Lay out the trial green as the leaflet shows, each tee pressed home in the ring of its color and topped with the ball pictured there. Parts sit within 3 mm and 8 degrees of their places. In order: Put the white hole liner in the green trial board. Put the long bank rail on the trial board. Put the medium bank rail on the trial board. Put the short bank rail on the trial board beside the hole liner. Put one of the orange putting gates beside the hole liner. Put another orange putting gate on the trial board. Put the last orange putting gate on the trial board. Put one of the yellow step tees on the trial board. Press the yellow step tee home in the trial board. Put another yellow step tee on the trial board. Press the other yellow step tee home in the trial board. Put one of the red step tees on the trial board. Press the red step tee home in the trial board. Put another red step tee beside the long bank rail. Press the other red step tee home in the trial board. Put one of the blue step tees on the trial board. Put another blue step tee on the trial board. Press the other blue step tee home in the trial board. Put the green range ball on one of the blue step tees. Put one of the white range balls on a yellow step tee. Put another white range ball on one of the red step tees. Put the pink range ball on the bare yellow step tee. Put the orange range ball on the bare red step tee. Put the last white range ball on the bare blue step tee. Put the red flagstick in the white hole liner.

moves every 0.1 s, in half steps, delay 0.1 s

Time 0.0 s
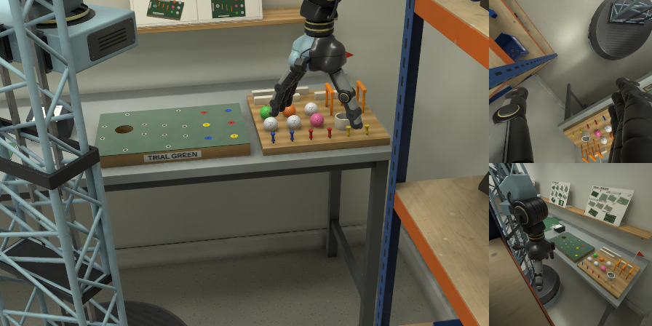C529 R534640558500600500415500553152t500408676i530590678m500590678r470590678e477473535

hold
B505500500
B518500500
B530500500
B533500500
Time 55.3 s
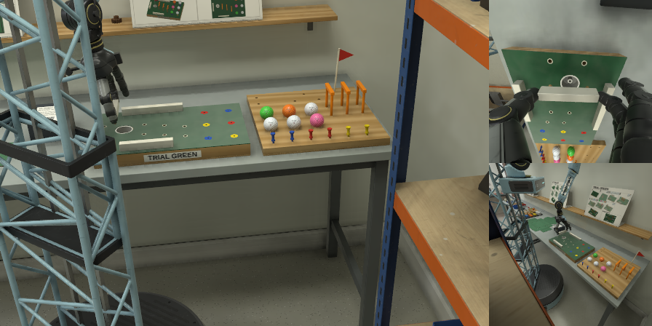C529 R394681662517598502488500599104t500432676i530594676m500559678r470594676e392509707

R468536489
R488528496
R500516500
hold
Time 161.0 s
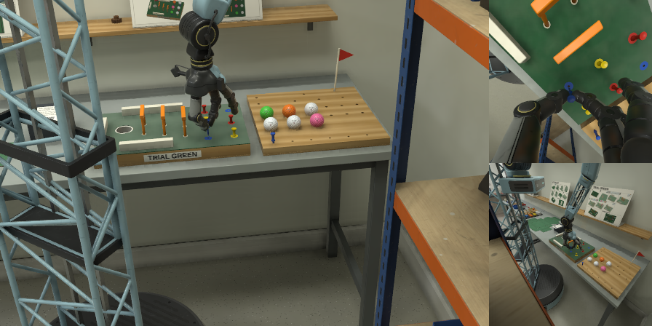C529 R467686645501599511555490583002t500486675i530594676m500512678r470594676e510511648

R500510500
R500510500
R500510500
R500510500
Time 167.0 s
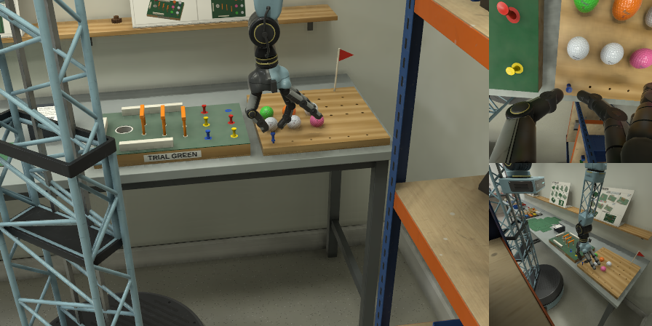C529 R513690643508600501598492520024t500475676i530625657m500522678r470625657e516505635

hold
hold
hold
hold
hold
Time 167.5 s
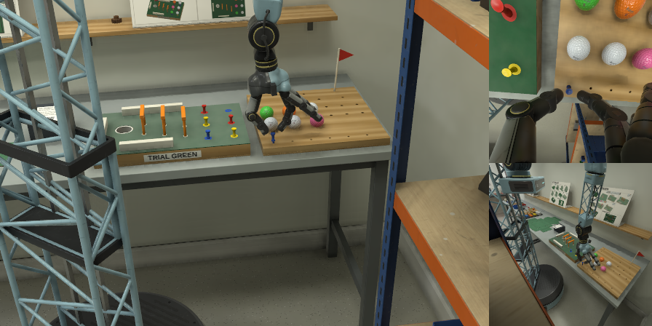C529 R513690643508600502598492520024t500475676i530625657m500522678r470625657e516506635

hold
R500506500
R498514500
R498524500
R498530500t500502500m500498500
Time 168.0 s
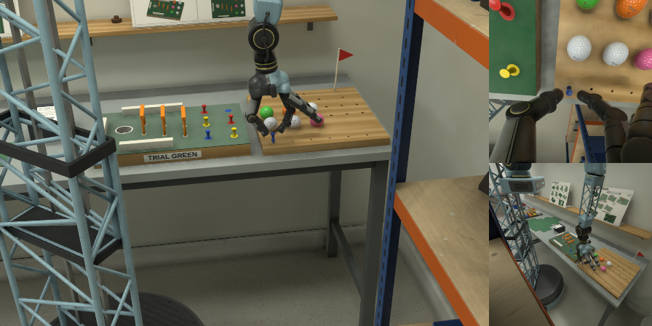C529 R513692643508600502598492520024t500475676i530625657m500522678r470625657e516507635

R500526498t500505500m500495500
R500518500t500505500m500495500
Rt500505500m500495500
Rt500505500m500495500
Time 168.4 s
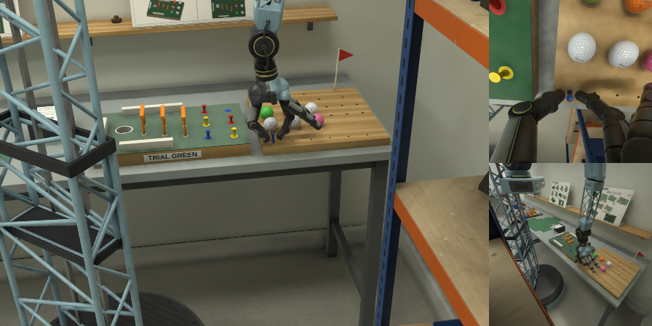C529 R513697643508600501598492521016t500479676i530625657m500518678r470625657e517512635

Rt500505500m500495500
R500500498t500505500m500495500
Rt500505500m500495500
R500500500t500502500m500499500
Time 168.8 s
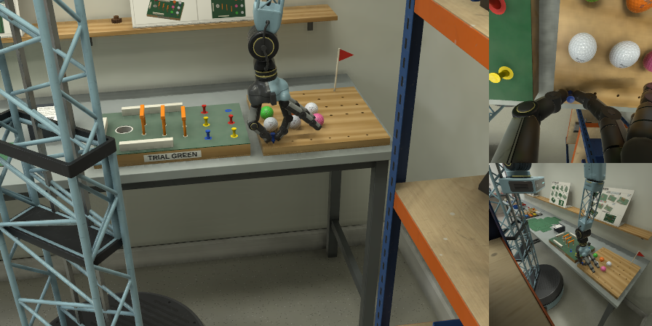C529 R513697643508600502598492520005t500484676i530625657m500513679r470625657e517513635

Rt500503498i500498501m500494497r500499501
Rt500506497i500494505m500489495r500493506
Rt500508496i500493506m500486493
Ri500492506r500492506
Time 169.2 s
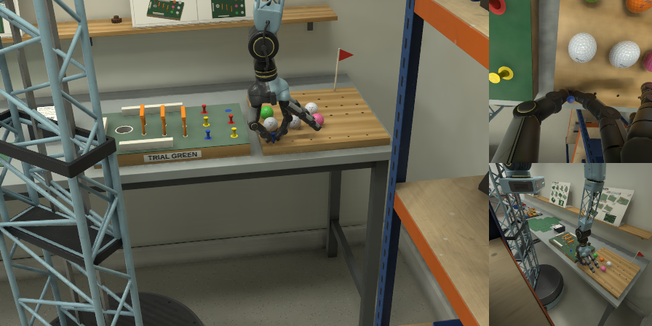C529 R513697643508600502598492520003t500485676i530621659m500512678r470621660e517513635

R500498500i500492506m500487495r500492506
R500490500i500492506r500492506
R500478500i500492505r500492505
R498460502i500492505r500492505
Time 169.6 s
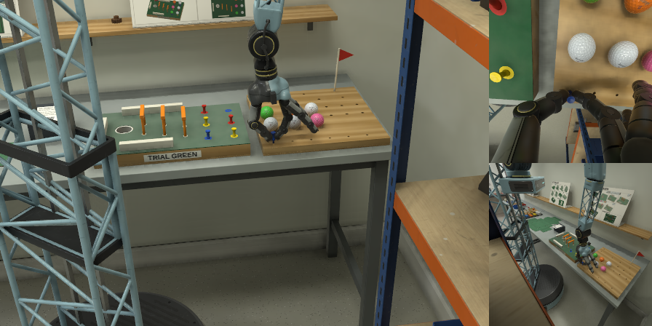C529 R513695643508600502598491520003t500486675i530611668m500512678r470610668e517511635

R492446508i500492505r500492505
R481436529i500492505r500492505
R467436551i500492504r500492505
R452446569500494500500i500493503r500494503
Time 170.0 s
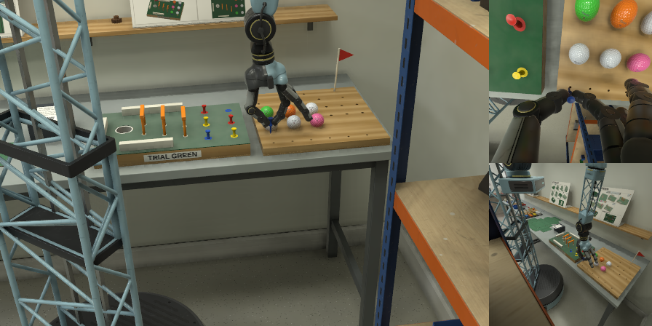C529 R510684647508600502598491520003t500486675i530602673m500512678r470602673e514502637

R444462578502488500500e454462563
R442474584502488500500i500496502e454476563
R441482588502488500500r500498500e448484571
R439488590502488500500
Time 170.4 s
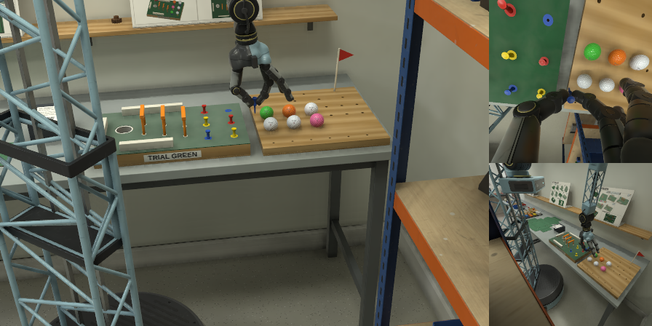C529 R498676665509600504596491528003t500486675i530595676m500512678r470596676e502492654

R437494590502488500500
R440500586504488500500
R444506582504490500500
R454516567502494500500
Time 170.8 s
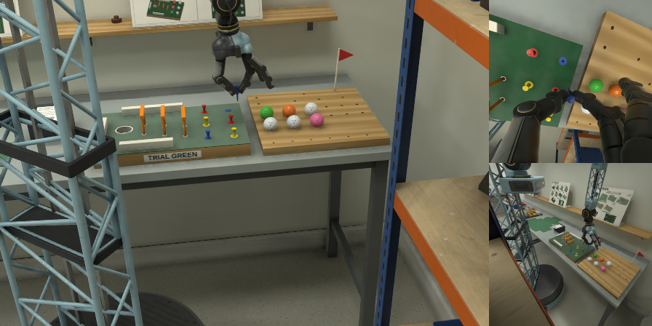C529 R485676683508599507593490536003t500486675i530594677m500512678r470595676e490492668

R465526551
R481530527
R496524510
R502514498
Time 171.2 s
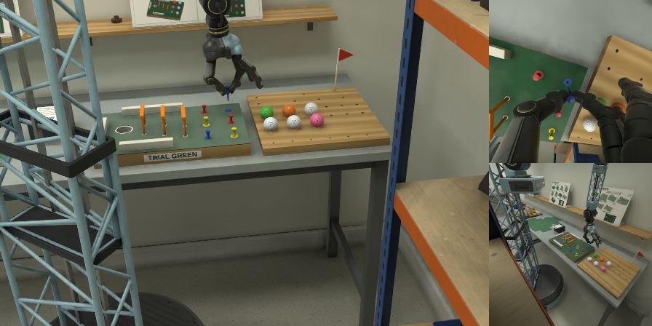C529 R480681690508599507593490537003t500486675i530594677m500512678r470595676e484498675

hold
hold
hold
hold
hold
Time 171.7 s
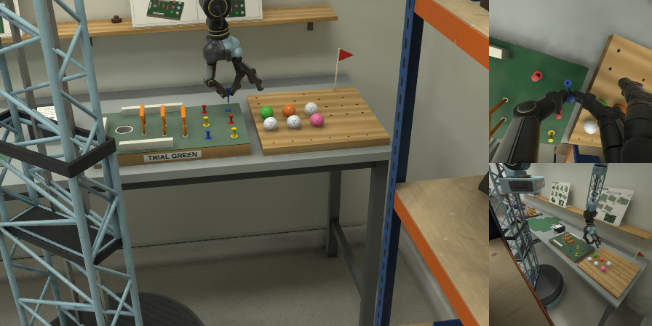C529 R480682690508599507593490536003t500486675i530594677m500512678r470595676e485498675

hold
R500502500
R498506502
R498510502498500500500
R498510502
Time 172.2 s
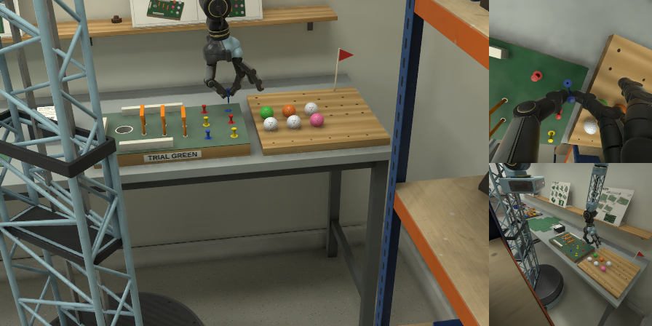C529 R480683691508599507593490536003t500486675i530594677m500512678r470595676e484499676

R498510502498500500500
R498510500498500500500
R498510500
R500510502
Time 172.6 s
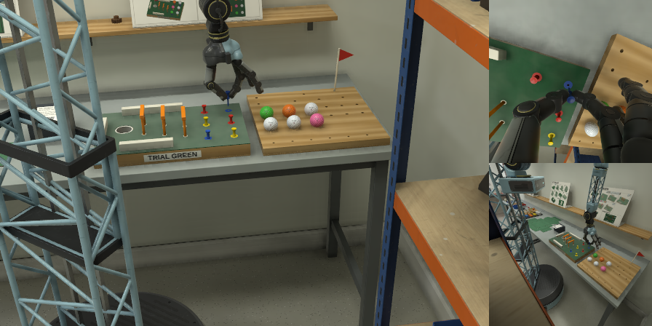C529 R480685691508600505593491537003t500486675i530594677m500512678r470595676e483501678

R500510502
R500510500
R500510500
R500510500
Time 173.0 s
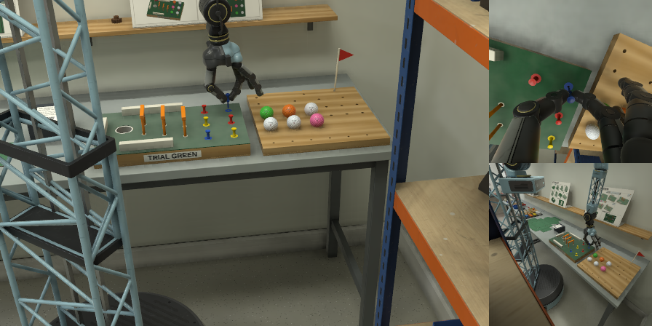C529 R480687691508600505593491537003t500486675i530594677m500512678r470595676e483503678

R500510500
R500510498
R500510500
R500510500
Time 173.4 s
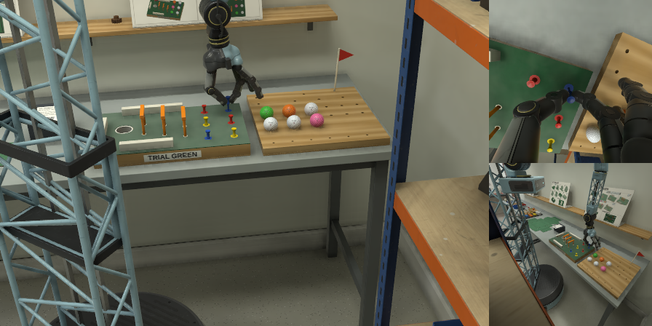C529 R480689691508600505593491537003t500486675i530594677m500512678r470595676e483506678

R500510500
R500510500
R500510500
R500510498
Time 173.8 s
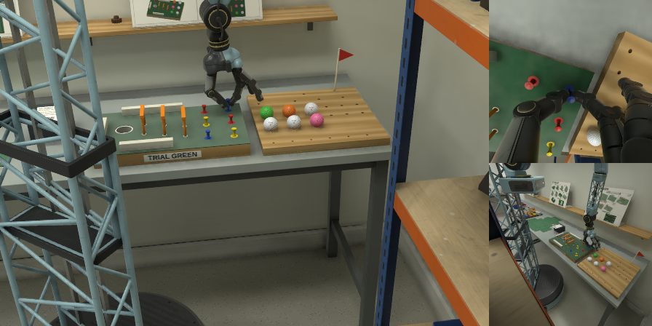C529 R480691691508600505593491537003t500486675i530594677m500512678r470595676e484507678

R500508498
hold
hold
R500500500
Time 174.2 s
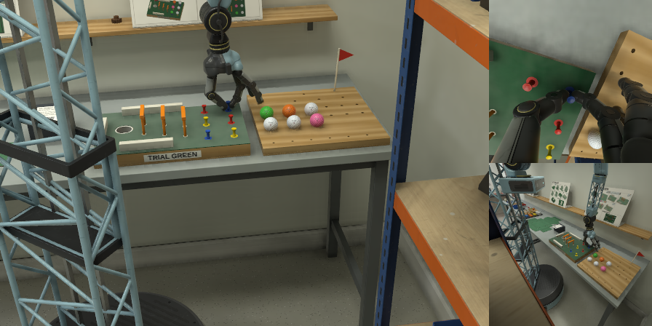C529 R480693691508600505593491537003t500486675i530594677m500511678r470595676e484509678

hold
R500500500498500500500t500504499m500493497
R500502500t500501500m500499500
Rt500499500m500501500
hold
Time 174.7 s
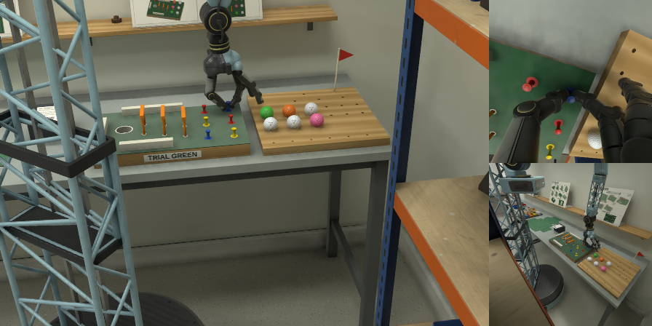C529 R480693691508600504593491537005t500485676i530594677m500513678r470595676e483509680

Rt500499499m500500499
Rt500499500m500501500
Rt500495500i500502499m500505500r500502499
Rt500490500i500515492m500510500r500514493
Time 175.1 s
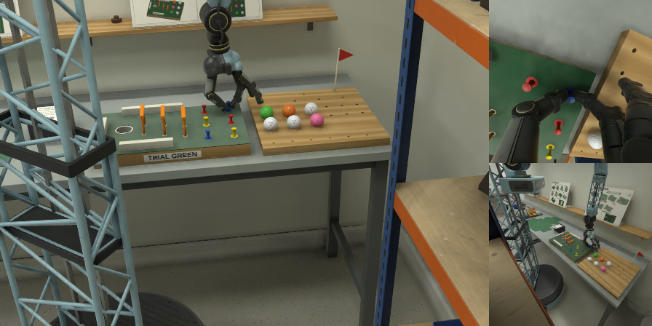C529 R480693691508600504593491537007t500484675i530594677m500514678r470595676e483509680

R500492500t500492500i500520489m500508500r500517491
R500480500i500522486r500520488
R500472500i500516489r500515489
R502468500i500511492r500511491
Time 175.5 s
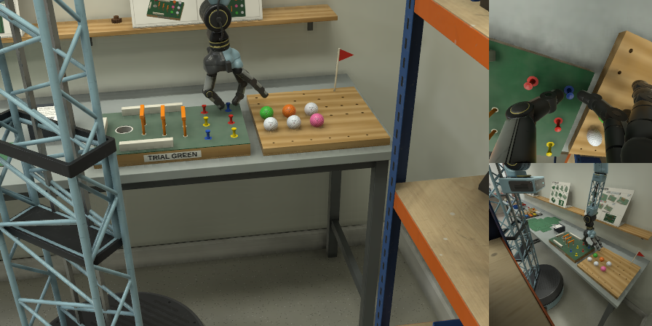C529 R480691691508600505593491537024t500475675i530616664m500522678r470615665e482507679

R510470504i500506495r500507494
R520476507
R524490507i500502498
R526500509r500501499
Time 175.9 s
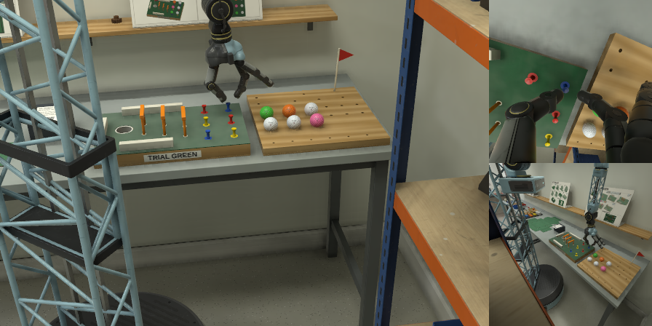C529 R483685692508600505593491537024t500475676i530622659m500523678r470624657e481501679

R520510507
R508516504i500503497
R502516500
hold
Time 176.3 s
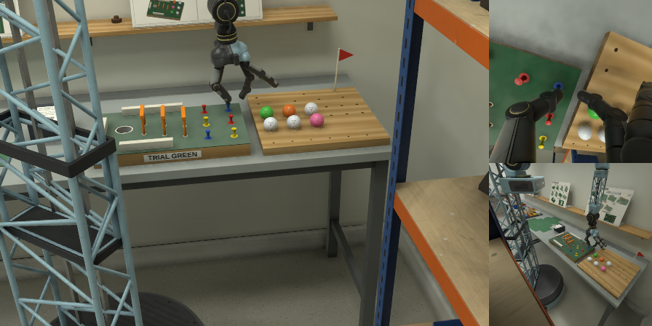C529 R486687693508600504593491537024t500476675i530622659m500523678r470624657e481503680

hold
R502496500t500499501
R504482498
R514466494t500500501
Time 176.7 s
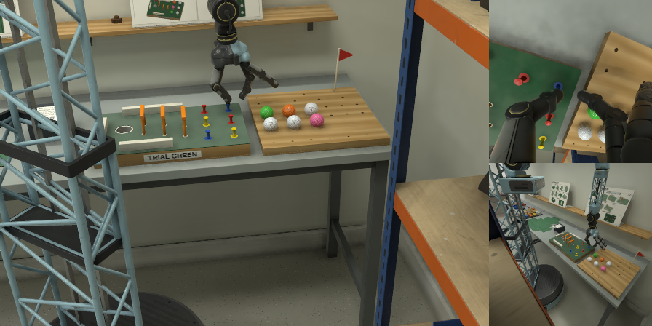C529 R486687693508600504593491537024t500475676i530622659m500523678r470625657e481503680

R524458489500498500500t500498500m500502500
R524470489500490500500t500495500m500505500
R518486493500482500500t500492500m500509500
R512496496498472500500t500489500m500511500
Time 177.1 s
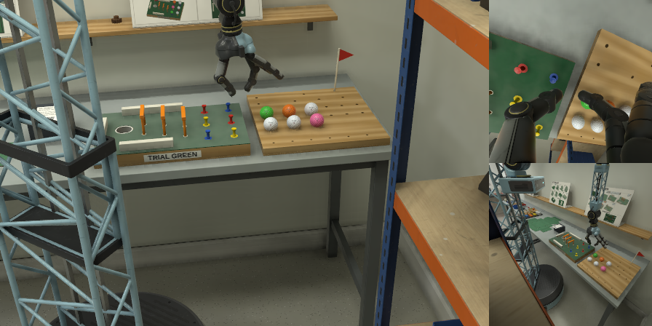C529 R490680691508600505590491543033t500471676i530622659m500527678r470625657e482496676

R512498496496466502500t500489500m500510500
R514498496496462502500
R516498494498462502500t500496500
R516498492498462500500
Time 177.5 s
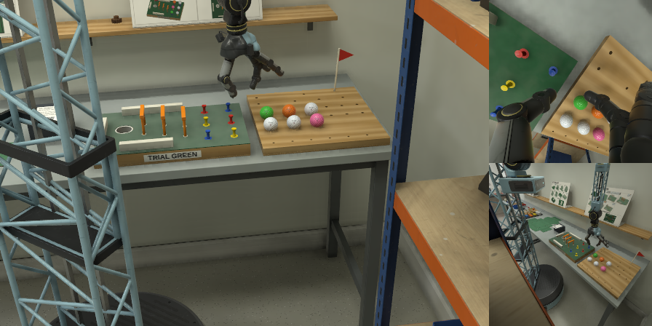C529 R493680691506600505578493562052t500461676i530622659m500536678r470625657e482496676

R518498491498462500500
R518500493496462502500
R522500493496462502500
R522500493496462502500
